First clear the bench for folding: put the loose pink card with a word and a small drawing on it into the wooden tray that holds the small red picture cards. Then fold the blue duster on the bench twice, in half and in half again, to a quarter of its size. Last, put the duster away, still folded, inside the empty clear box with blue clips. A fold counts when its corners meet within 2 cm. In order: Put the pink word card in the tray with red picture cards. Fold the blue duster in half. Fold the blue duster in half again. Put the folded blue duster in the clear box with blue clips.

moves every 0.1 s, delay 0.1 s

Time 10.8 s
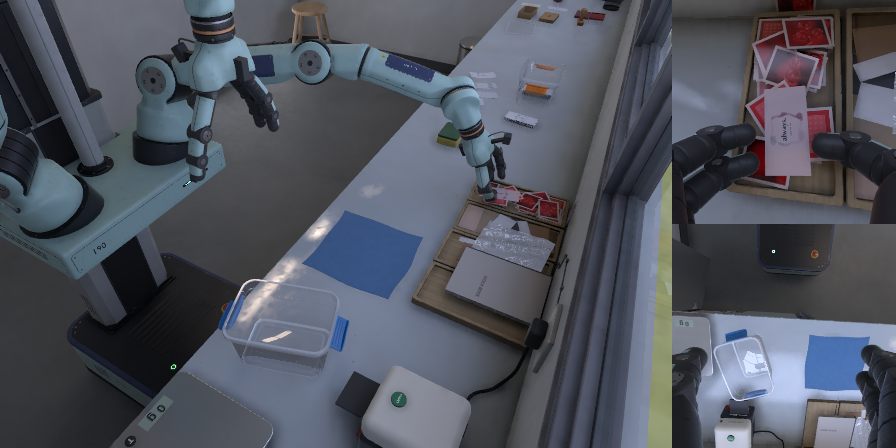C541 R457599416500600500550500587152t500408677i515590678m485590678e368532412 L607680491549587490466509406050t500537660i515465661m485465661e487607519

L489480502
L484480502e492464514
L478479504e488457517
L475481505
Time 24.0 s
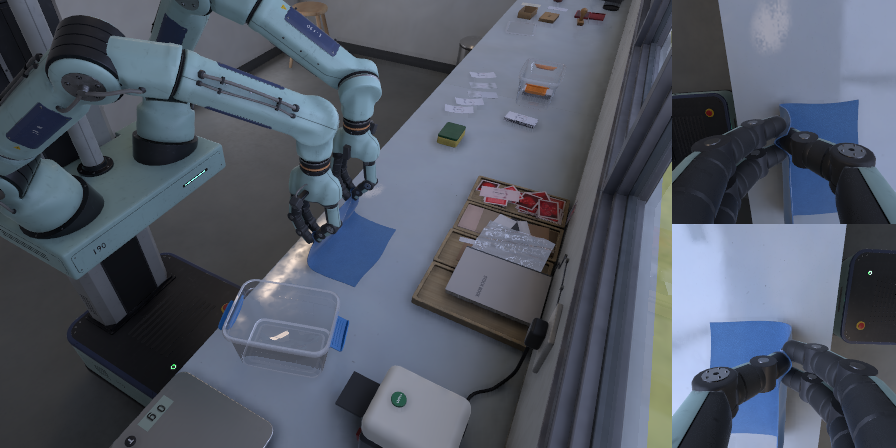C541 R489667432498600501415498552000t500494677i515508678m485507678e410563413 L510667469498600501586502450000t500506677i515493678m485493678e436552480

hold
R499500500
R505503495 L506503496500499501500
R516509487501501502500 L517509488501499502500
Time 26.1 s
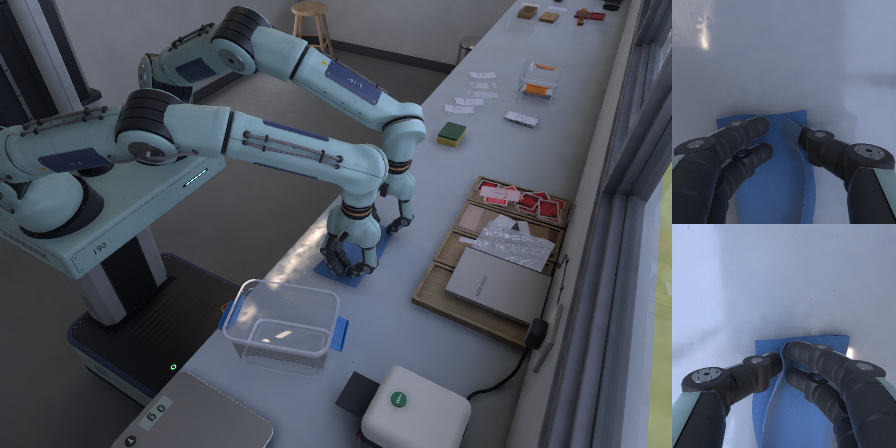C541 R507683419493600504416491554012t500483676i515517678m485517678e426591414 L529683456493600504587509451046t500535680i515465682m485468682e455578473

Rt500488500i500511500m500511500 Lt500523496i500478496m500474496
Li500491498
Rt500499500
hold
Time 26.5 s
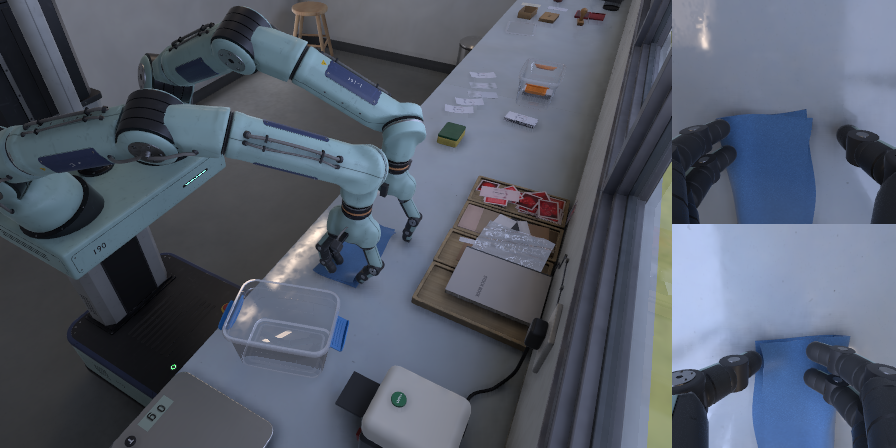C541 R507683419493600504416491554044t500466677i515532678m485532678e426591414 L529683456493600504587509451110t500567677i515434678m485435679e455578472

hold
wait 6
R500500500500500499500 L501500499499500499500
R502500499499500497500 L502500499499500497500
R506499497497500495500 L505499497497500495500
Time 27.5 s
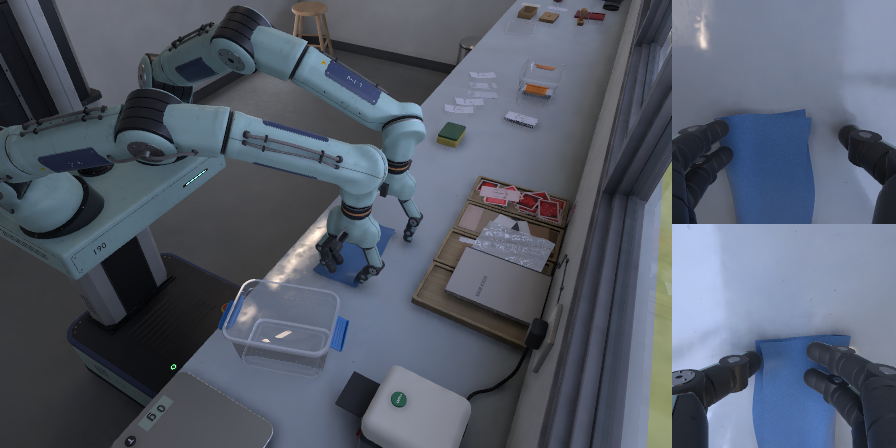C541 R507683419494600504416492554044t500466676i515532678m485532678e425591414 L529683456493600504587507451112t500568676i515434678m485433678e455577473

R510497495495500492500 L509498494495500492500
R513497493494500490500 L513496493494500490500
R515496491493500489500 L515496492494500489500
R514492491493500490500 L515492492494500489500
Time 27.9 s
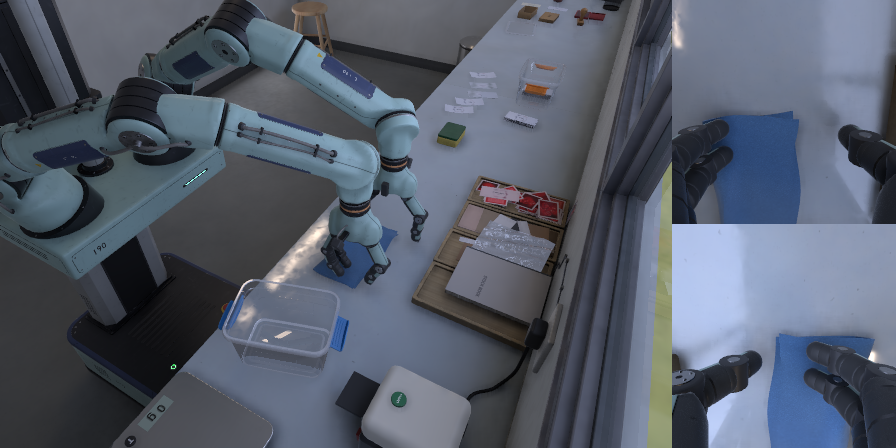C541 R512682417505600497416506554044t500466676i515532678m485532678e424586413 L534682453505600497587494451112t500568676i515434678m485433678e453574473

R512485493494500491500 L512485493495500491500
R504473496497503495500 L507482496497504495500
R492460499500508499500 L501485499501512499500
R483452501502511502500 L498490501503518502500
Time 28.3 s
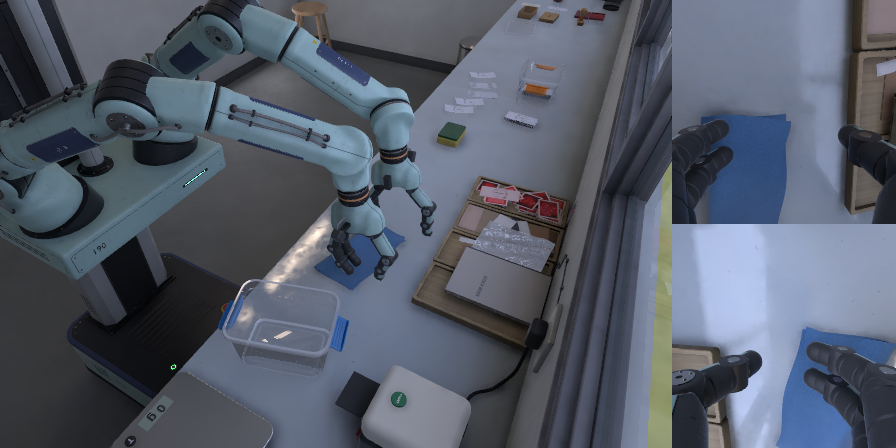C541 R515673414515598490419518556044t500466676i515532678m485532678e421579414 L538676451515598491583482447112t500568676i515434678m485433678e450569475

R478451501503513504500 L497491502503519503500
R473456496503512504500 L497491502503519503500
R467464489502510503500 L496492501503519503500
R460473481502509502500 L496492501503519503500
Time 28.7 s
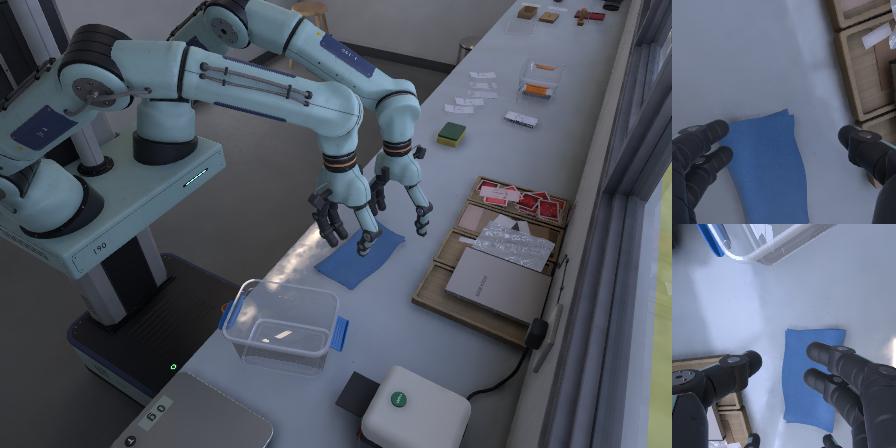C541 R505654413510599491429513569044t500466676i515532678m485532678e413567414 L537672451509599492566488425112t500568676i515434678m485433678e452567479

R456481476502508502500 L496493500503519503500
R454485474501507502500 L495495500503519503500
R455486474501507502500 L492497498503519502500
R455486475502507502500 L489499497502519501500
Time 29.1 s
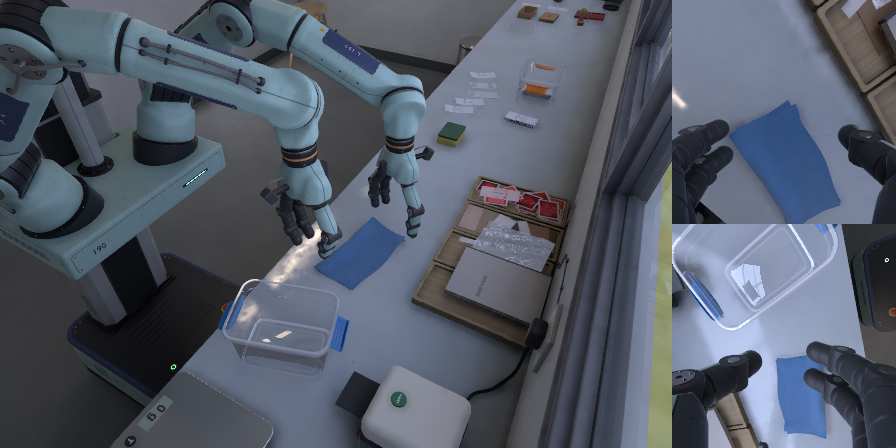C541 R486646403508599492438511577044t500466676i515532678m485532678e398552407 L535670451503600495542494410112t500568676i515434678m485433678e454567481

R455486474502507502500 L486502494501519500500
R455486474501507502500 L485504493501519500500
R455486475501507502500 L484504492501519500500
R455486474501507501500 L485504493501520500500
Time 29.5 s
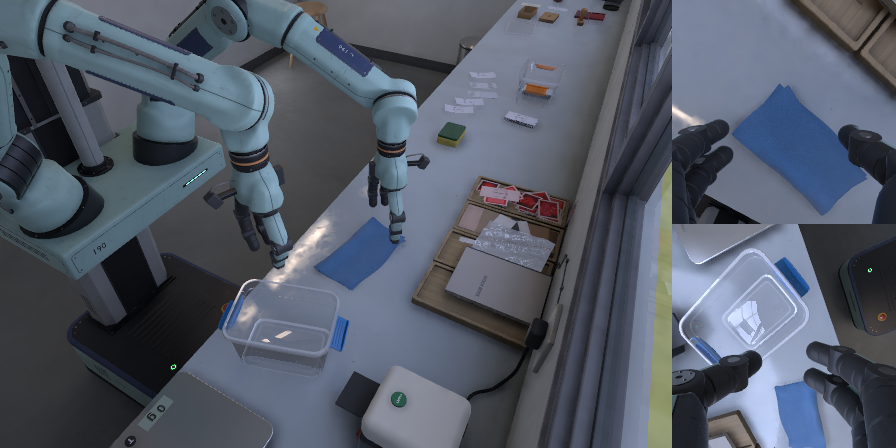C541 R467640392506600494446509584044t500466676i515532678m485532678e381542401 L529671449501600496515496401112t500568676i515434678m485433678e453565482

R455487474501507501500 L485505493501520500500
R455486474502507502500 L485505493502519500500
R455486474502507502500 L484505492502519500500
R456486474501507502500 L484505492501519500500
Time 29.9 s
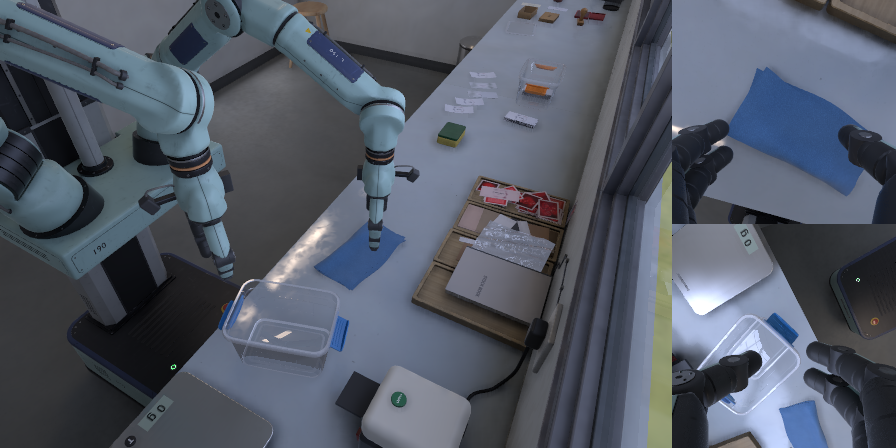C541 R448634381504600495455506589044t500466676i515532678m485532678e364536397 L522673446501600499486499401112t500568676i515434678m485433678e451563482

R455486474501507502500 L484505493501519500500
R456486475501507501500 L485505493501519500500
R455486474501507501500 L485505492501519501500
R455486474501507502500 L488504494501515501500
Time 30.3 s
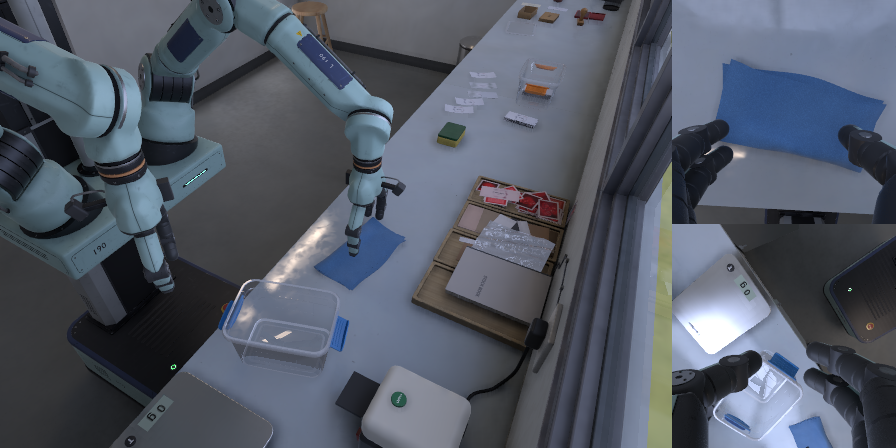C541 R429628371503600497464504593044t500466676i515532678m485532678e347532396 L515675443501600500458500409112t500568676i515434678m485433678e449561482

R456486474501507502500 L494502498500508500500
R456486475501507501500
R455486475501507501500
R455486474502507502500
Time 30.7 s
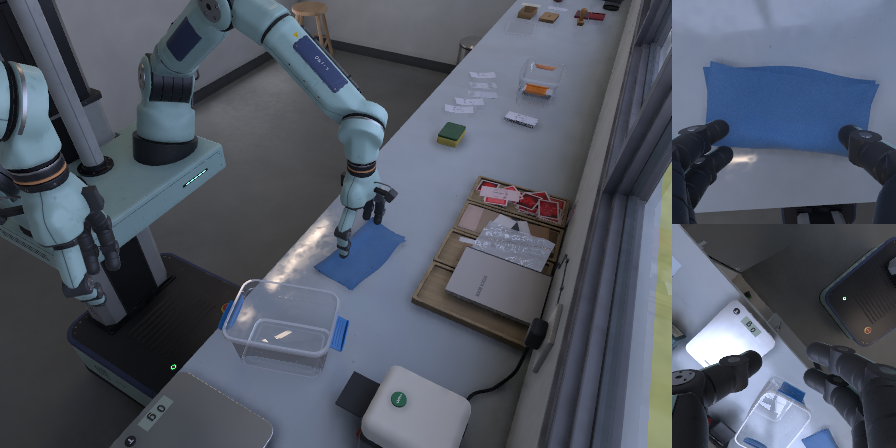C541 R409622360502600498474502597044t500466676i515532678m485532678e332530398 L513676442500600500448500414112t500568676i515434678m485433678e449560482

R456487474502507502500
R466490480501505501500
R483495491
hold
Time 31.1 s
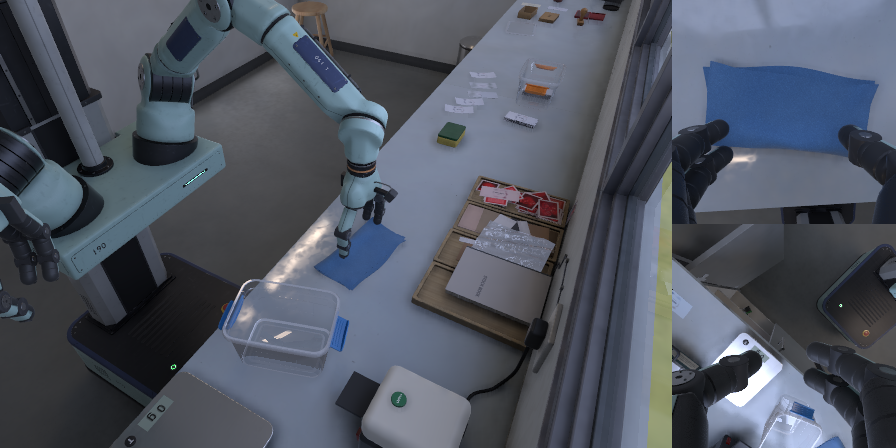C541 R393617350501600500482500598044t500466676i515532678m485532678e322530400 L513676442500600500449500414112t500568676i515434678m485433678e449560482

R501500500
L500500500
L501503498500502500500
L504510494500506500500
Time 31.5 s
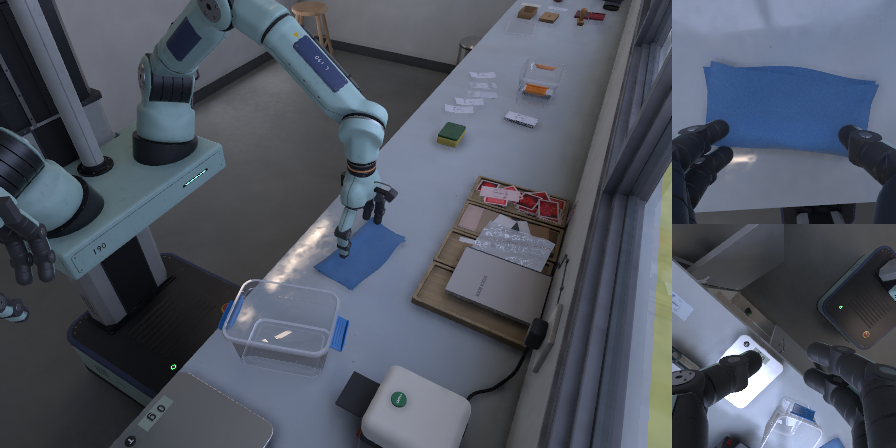C541 R393617350500600500482500598044t500466676i515532678m485532678e322530401 L513676442500600500449500414112t500568676i515434678m485433678e449560482

L506516492500510500500
L506517492500511500500
L505514493500508500500
L503513497500504500500
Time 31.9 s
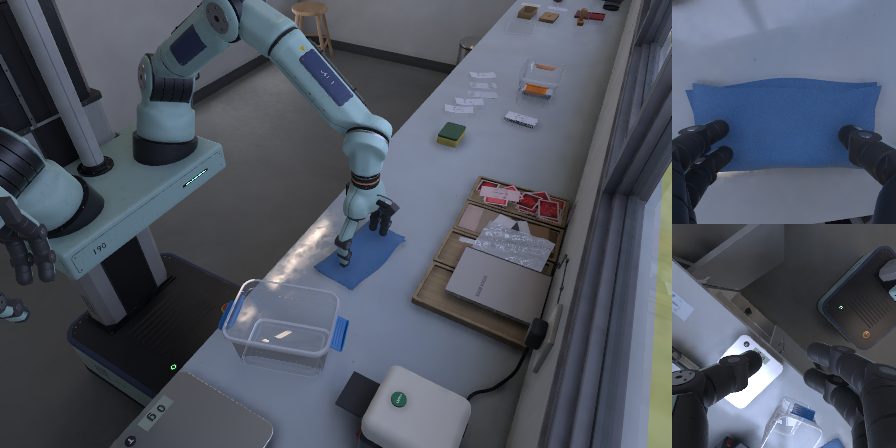C541 R393617350500600500482500598044t500466676i515532678m485532678e322530400 L515682438500600500437500422112t500568676i515434678m485433678e452565480

L499509500500497500500
L496504502500489500500
L494501503500483500500
L494501504500481500500
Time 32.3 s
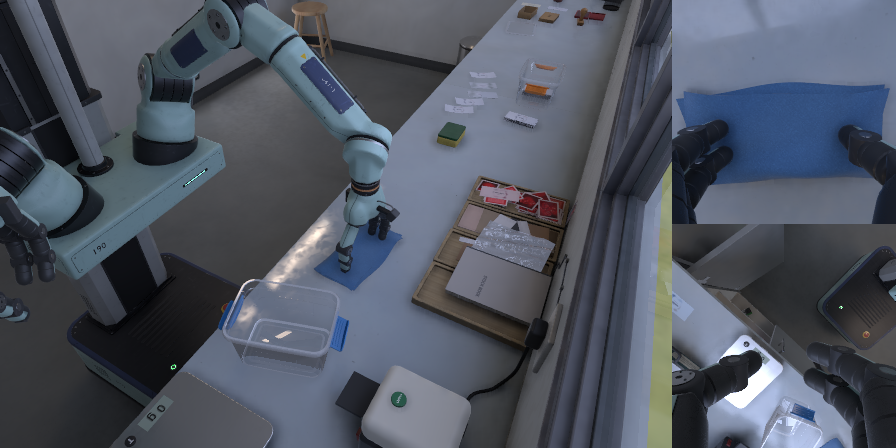C541 R393617350500600500482500598044t500466676i515532678m485532678e322530400 L515685438500600501444501417112t500568676i515433678m485433678e452568479

L494500504500481500500
L493500504500481500500
L494501504500481500500i500501500
L494501503500481500500
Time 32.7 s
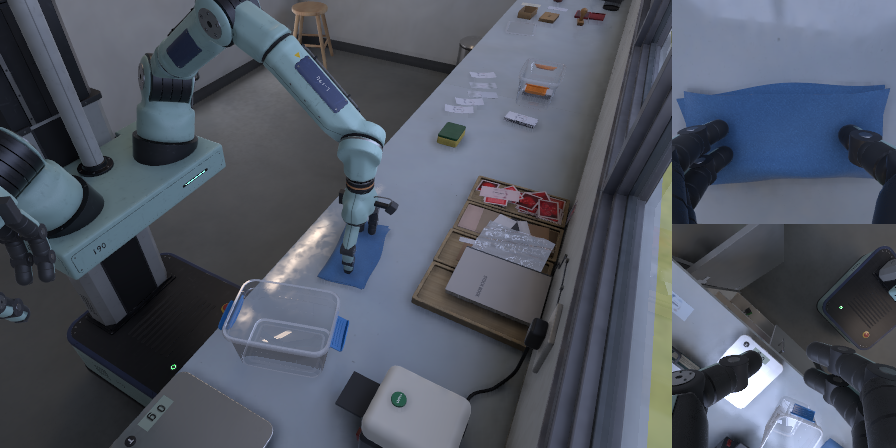C541 R393617350500600500482500598044t500466676i515532678m485532678e322530400 L512685440500600501469501405113t500568676i515433678m485433678e449566477

L494500504500481500500
L494500504500481500500t500499500
L494500504500481500500
L494501503500482500500
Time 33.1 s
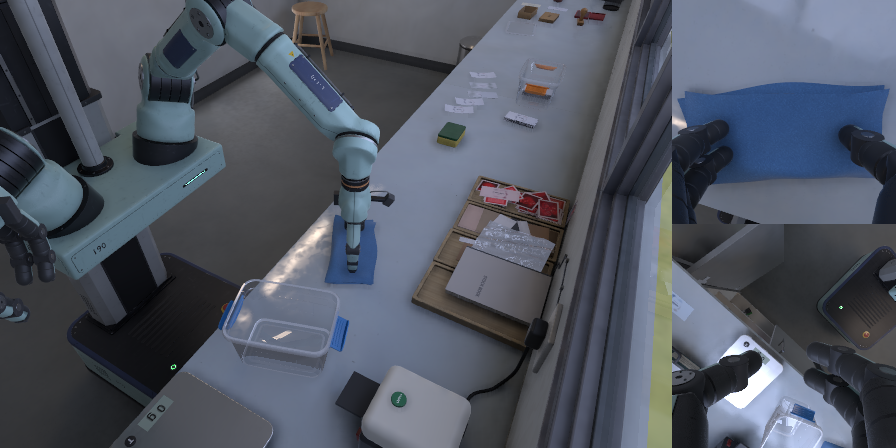C541 R393617350500600500482500598044t500466676i515532678m485532678e322530400 L510685441500600501497501400112t500568676i515434678m485433678e446564475

L494501503500482500500
L494500503500482500500
L494500503500481500500t500500501
L495501504500481500500
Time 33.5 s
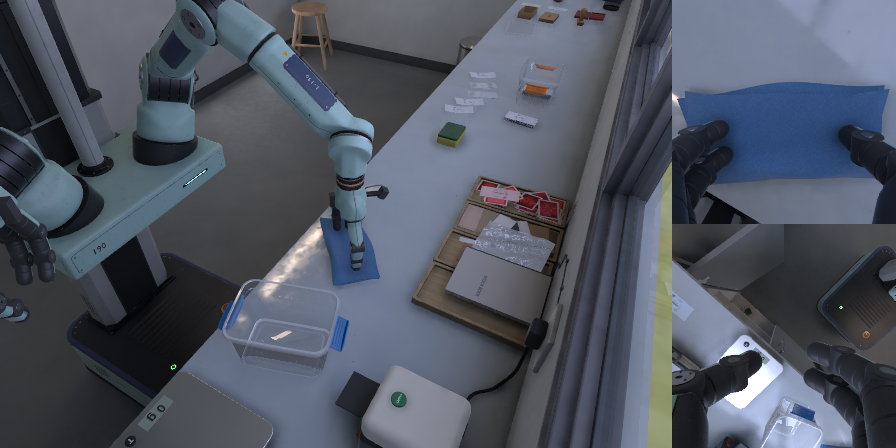C541 R393617350500600500482500598044t500466676i515532678m485532678e322530400 L507685443500600501524501403112t500568676i515434678m485433678e442563472

L494501504500482500500
L494501504500482500500t500499500i500500501
L494501503500482501500
L494501503500481501500
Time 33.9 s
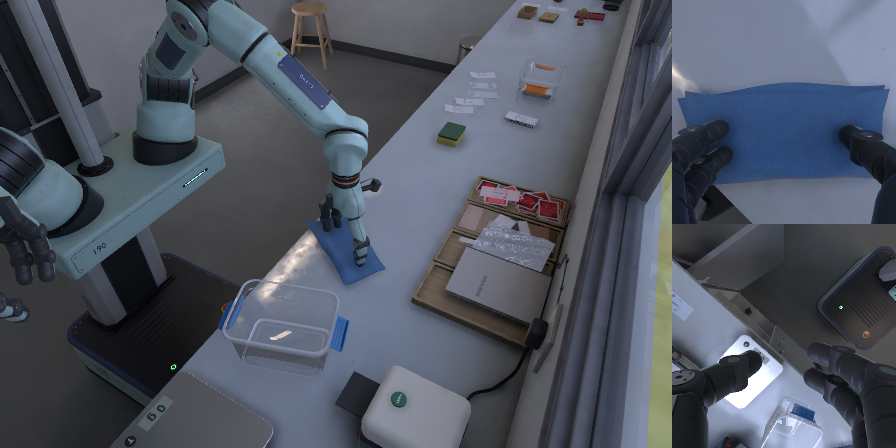C541 R393617350500600500482500598044t500466676i515532678m485532678e322530400 L505685444500600501550500413112t500568677i515434678m485433678e438563470

L494501504500481500500
L493501504500482500500
L494501504500482500500e494498497
L494501503500481500500
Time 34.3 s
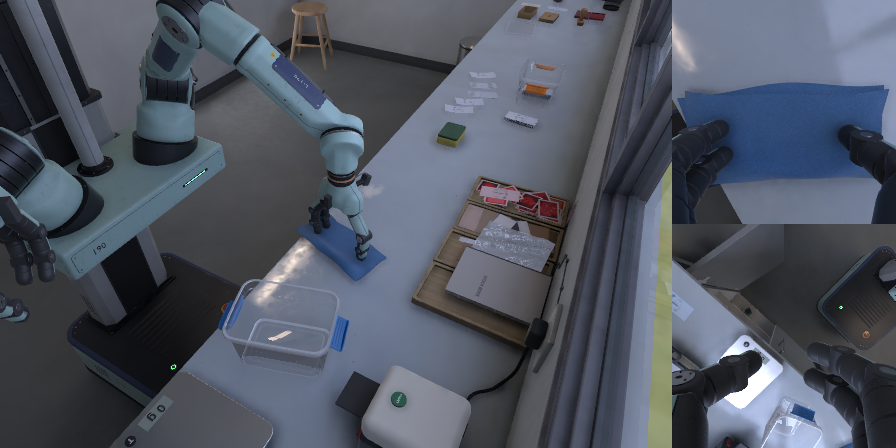C541 R393617350500600500482500598044t500466676i515532678m485532678e322530400 L502685446500600501571501430112t500568677i515434679m485433678e435563467

L494501503500481500500
L494501503500482500500i500500499
L495499503499486500500
L498496502499493500500
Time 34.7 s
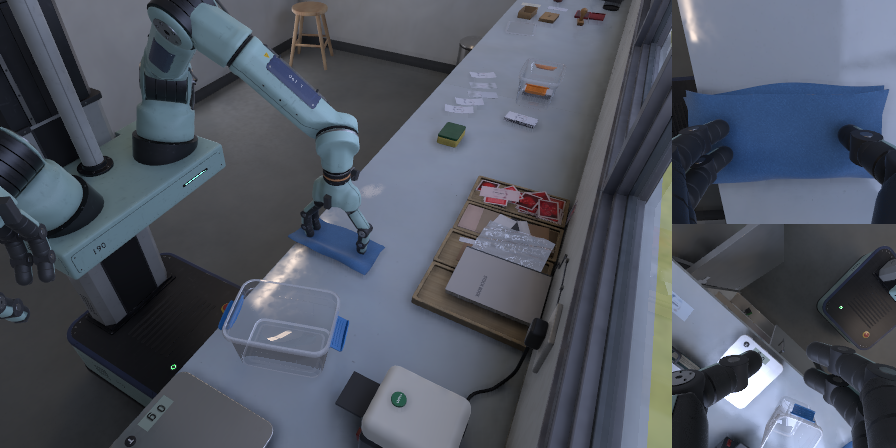C541 R393617350500600500482500598044t500466676i515532678m485532678e322530400 L500685447500600501588501452112t500568677i515434678m485433678e432562465

L499489502500498500500
L497480501
R500500500 L496480501
L498489501
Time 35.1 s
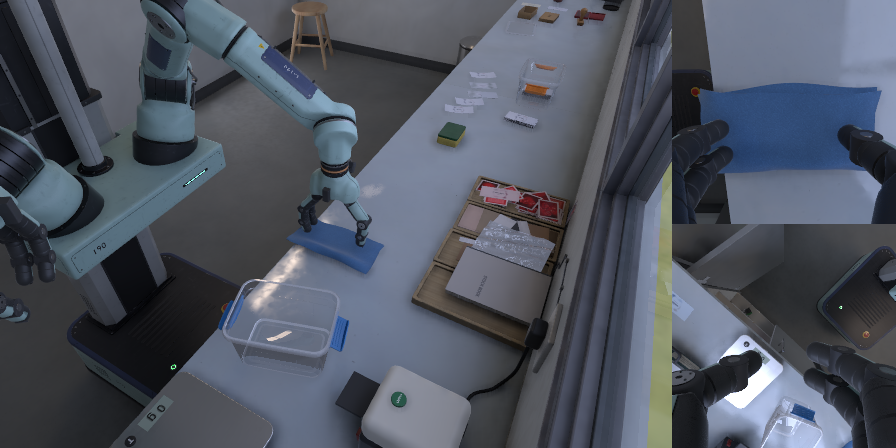C541 R393617350500600500482500598044t500466676i515532678m485532678e322530400 L499679448500600500589500455112t500568677i515434678m485433678e429560466

L500498501
hold
hold
L491499505498501496500t500497500i500505500m500504500
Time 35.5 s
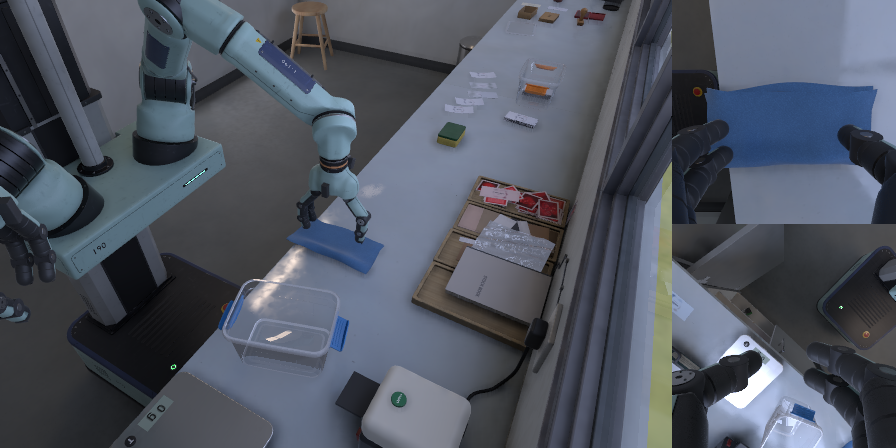C541 R393617350500600500482500598044t500466676i515532678m485532678e322530400 L498678448499600500589501455112t500568677i515434678m485433678e428558467

L483499510496502493500t500493500i500508500m500507500
L478498512495503492500t500490500i500511500m500510500
L478499512496503492500t500491500i500511500m500511500
L479501511496502491500t500493500i500511500m500512500
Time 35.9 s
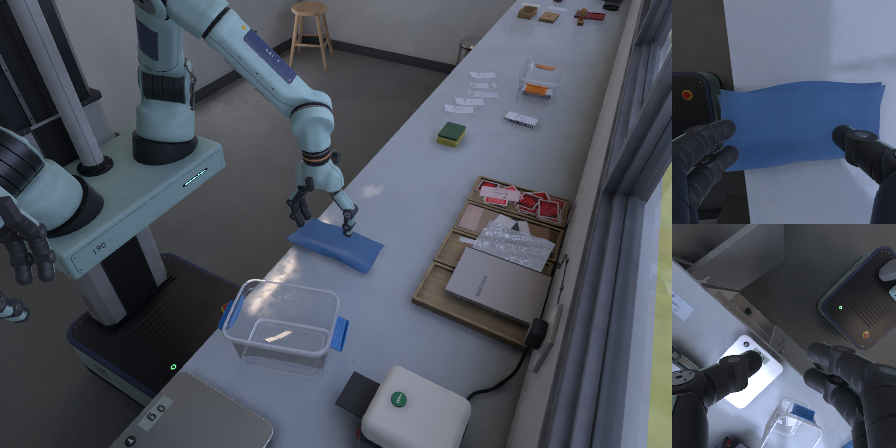C541 R393617350500600500482500598044t500466676i515532678m485532678e322530400 L492677452509599494587489452096t500560677i515442678m485441678e422551471

L480502511495502491500t500495500i500511500m500512500
L482504511495501491500t500495500i500512500m500512500
L484507510495500491500t500494500i500512500m500512500
L484508509495500491500t500492500i500510500m500511500
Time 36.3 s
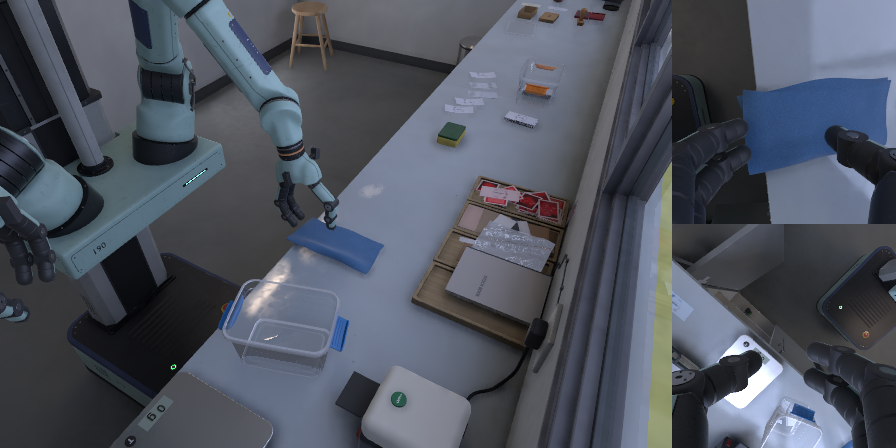C541 R393617350500600500482500598044t500466676i515532678m485532678e322530400 L484679456522597487584474452075t500553677i515456678m485455678e417542480

L485507509495500491500t500490500i500505500m500505500
L488507509496500492500t500489500i500504500m500504500
L492507507496500492500t500498500i500502500e531499534
L495508504496500492500t500490498i500510499m500511499e530505525
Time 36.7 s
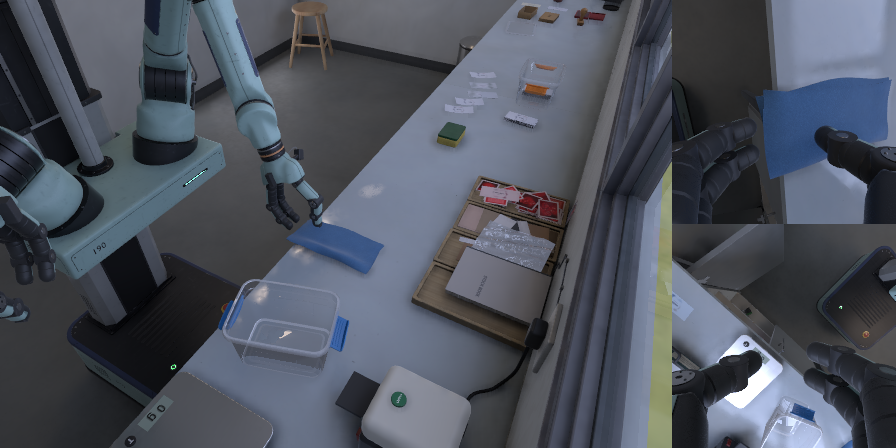C541 R393617350500600500482500598044t500466676i515532678m485532678e322530400 L478682460534592481580461454056t500542677i515463678m485463678e425537496

L496509501495500491500t500497500i500501500m500501500e530510517
L497511501494500491500t500497500i500501500m500502500e532514510
L499513501495500492500t500499501i500496501m500496501e531517503
L501513499496501493500t500499500m500497500e527519498
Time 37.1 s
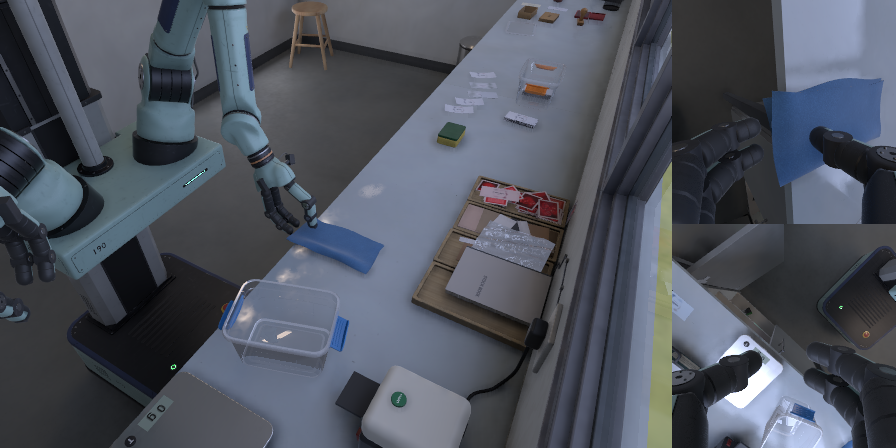C541 R393617350500600500482500598044t500466676i515532678m485532678e322530400 L477686460546585474574448458049t500538677i515467678m485467678e438541503

L504509497497501496500m500498500e520515499
L506505496e512508502
L505502498e506504502
Le502502501
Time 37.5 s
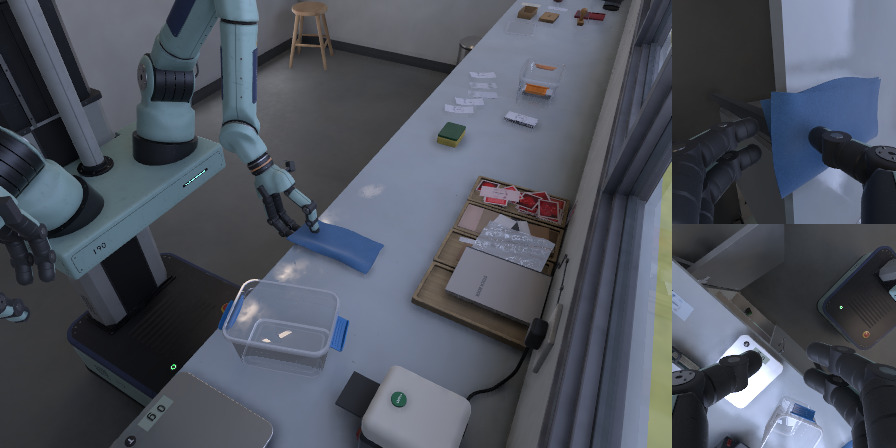C541 R393617350500600500482500598044t500466676i515532678m485532678e322530400 L479689459549582471571443459050t500537677i515465678m485465678e446546503

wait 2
L500499500t500497500i500504500m500503500
L500498500t500495500i500505500m500505500e503500505
L500498500i500505500e503500505
L501498500t500495500i500505500m500505500e501500503
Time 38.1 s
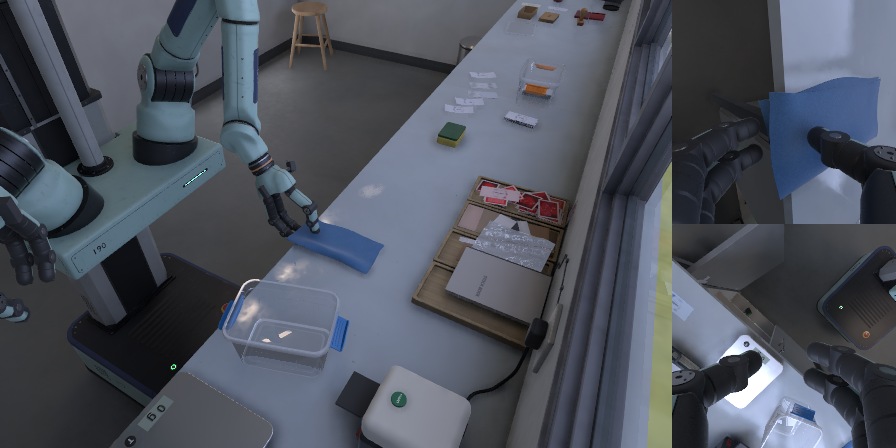C541 R393617350500600500482500598044t500466676i515532678m485532678e322530400 L479689459549582471571443459045t500535676i515467678m485467678e447547504

L501498499t500495500i500505500m500505500e498500501
L501498499t500495500i500505500m500505500e498499501
L501498500t500495500i500505500m500505500
L500497500t500495500i500505500m500505500
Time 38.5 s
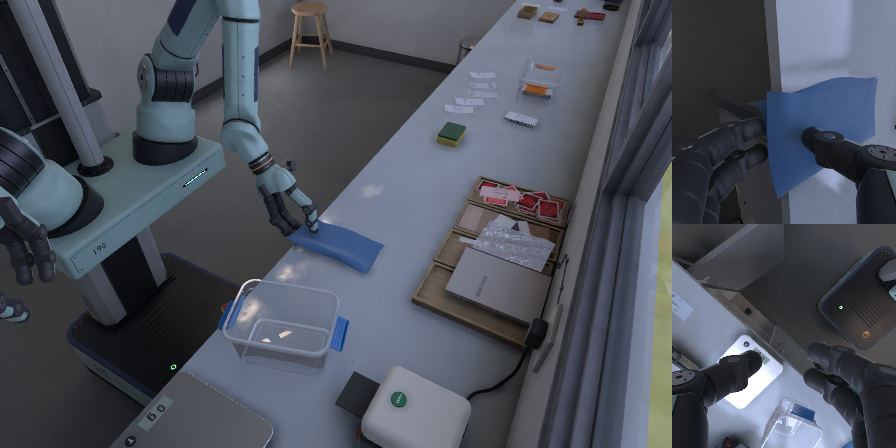C541 R393617350500600500482500598044t500466676i515532678m485532678e322530400 L479688459549582471571443459033t500529676i515473678m485473678e447546505

Lt500495500i500505500m500505500
L499498501t500495500i500505500m500505500
L499498501t500495500i500505500m500505500
L499497501t500495500i500505500m500505500
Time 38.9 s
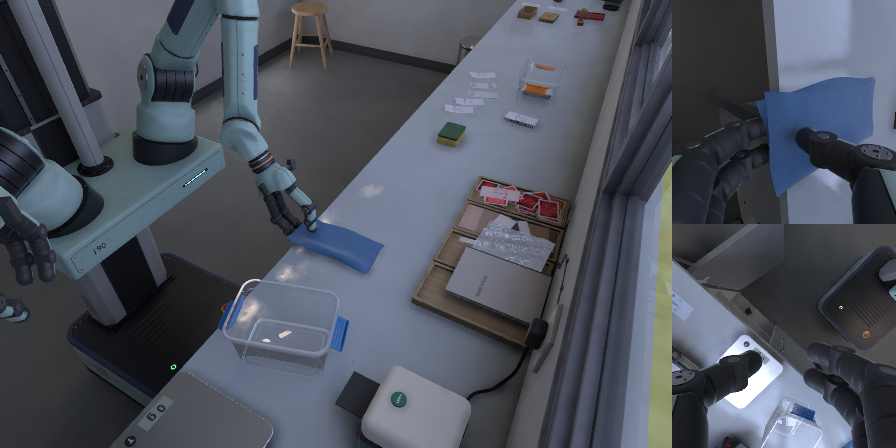C541 R393617350500600500482500598044t500466676i515532678m485532678e322530400 L479687459549582471571443459021t500523676i515479678m485479678e446545505

L499497500t500495500i500505500m500505500
L499497500t500495500i500506500m500505500
Lt500495500i500506500m500505500
L499499501t500495500i500506500m500505500
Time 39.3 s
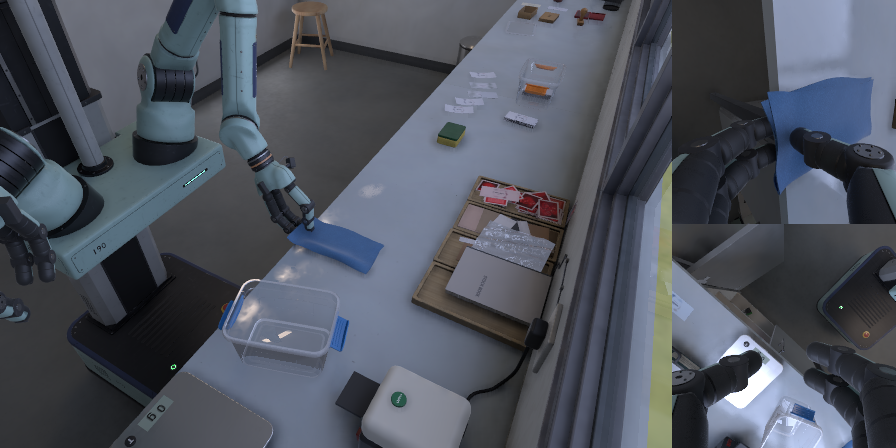C541 R393617350500600500482500598044t500466676i515532678m485532678e322530400 L479686459549582471571443459010t500517676i515485678m485484678e445544506

Lt500495500i500506500m500505500
Lt500495500i500506500m500505500
Lt500495500i500506500m500505500
L501499500t500494499i500507499m500506499
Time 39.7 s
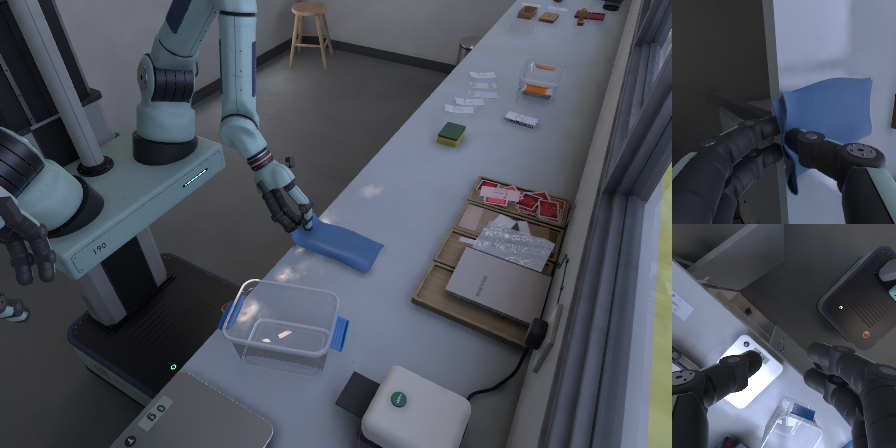C541 R393617350500600500482500598044t500466676i515532678m485532678e322530400 L479686459549582471571443459000t500512677i515491679m485489679e445544506

L505494499503499504500t500499499m500507499
L509488498506499508500i500504498m500508499
L509484494506500510500t500491496i500508496m500507497
L506490496505500509500t500489496
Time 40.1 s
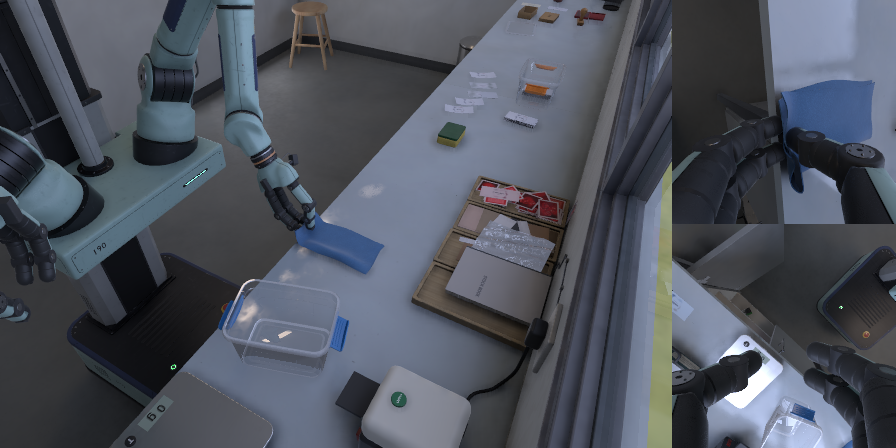C541 R393617350500600500482500598044t500466676i515532678m485532678e322530400 L480684459545586475575449457000t500514678i515492680m485492679e441541507

L504496498504500507500i500508497
L505496498503500505500t500490496m500505497
L506493494502500503500t500489496i500508497m500506497
L504498495502500504500i500509496m500507497
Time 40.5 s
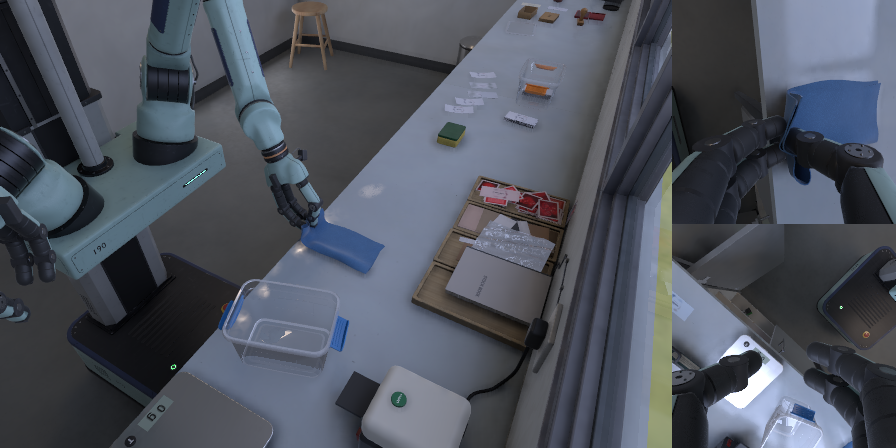C541 R393617350500600500482500598044t500466676i515532678m485532678e322530400 L483681458535592480579460454000t500511677i515494679m485492678e429538499

L503501498502500505500t500488495e461514446
L506496498502500504500i500510496m500508497e456520444
L509485493502500503500t500487494i500511495m500509496e455523449
L512483491504500506500t500486494e470525458
